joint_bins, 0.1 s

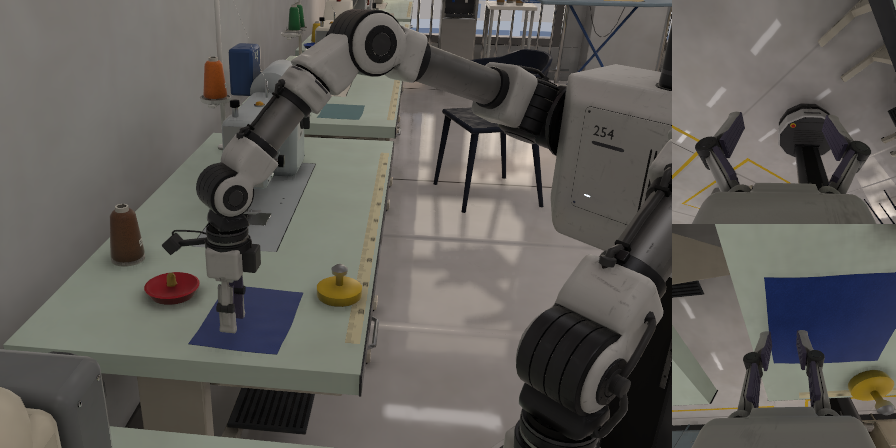R joints 118 12 72 -7 -46 43, 660 -349 49, 0 0 -100, -74 -67 0, 33. L joints 121 0 68 0 -52 0, 680 248 97, 0 0 -100, 0 -100 0, 96. Torso joints 589. Camera 1109 481 635, -57 -71 -41, -79 62 1

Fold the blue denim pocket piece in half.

128 128 128 128 128 128 87 128 128 128 128 128 128 255 128
